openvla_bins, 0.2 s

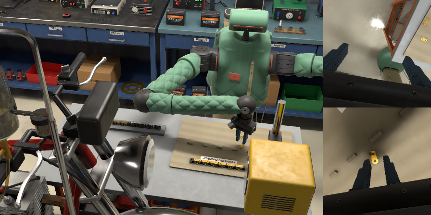R 381 156 1925, 1 80 60, -77 -38 52, 25. L 821 -9 1757, 1 80 61, -99 -7 10, 110. Base. Camera 1342, -1 -80 -60

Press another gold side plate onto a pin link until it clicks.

133 134 130 129 125 126 59 128 128 128 128 128 128 255 128 128 128
